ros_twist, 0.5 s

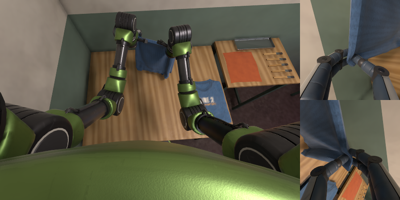R 658 -85 355, 75 -8 -65, 61 -26 75, 0, tips 0 -12 145, 12 5 148, -12 5 147. L 707 119 355, 75 -15 -65, -62 19 -76, 0, tips 0 12 145, 12 -6 148, -12 -6 147. Base. Camera 90 4 980, 34 2 -94, 7 -100 0

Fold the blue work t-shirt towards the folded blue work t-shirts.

right_twist: {linear: {x: 0.120, y: -0.048, z: 0.050}, angular: {x: -0.07, y: -0.03, z: 0.26}}
right_gripper: {position: 0.000}
right_thumb: {thumb_x: 0.000, thumb_y: 0.000, thumb_z: 0.000}
right_index: {index_x: 0.000, index_y: 0.000, index_z: 0.000}
right_middle: {middle_x: 0.000, middle_y: 0.000, middle_z: 0.000}
left_twist: {linear: {x: 0.062, y: -0.035, z: 0.055}, angular: {x: -0.04, y: -0.02, z: 0.27}}
left_gripper: {position: 0.000}
left_thumb: {thumb_x: 0.000, thumb_y: 0.000, thumb_z: 0.000}
left_index: {index_x: 0.000, index_y: 0.000, index_z: 0.000}
left_middle: {middle_x: 0.000, middle_y: 0.000, middle_z: 0.000}
cmd_vel: {linear: {x: 0.000, y: 0.000}, angular: {z: 0.000}}
